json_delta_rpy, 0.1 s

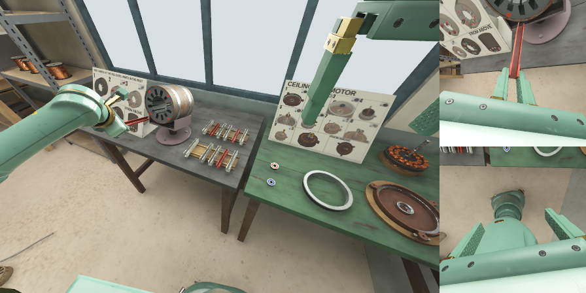R 323 -128 437, 0 0 -100, 0 -100 0, 110. L 528 430 211, 62 28 -73, -40 -69 -61, 15. Base. Camera 157 13 530, 70 12 -70, 16 -99 0

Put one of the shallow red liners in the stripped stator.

{"left": {"position": {"x": 14.9, "y": 3.3, "z": -1.4}, "rotation": {"roll": 0.9, "pitch": -0.1, "yaw": -0.5}, "grip": 0.00}}
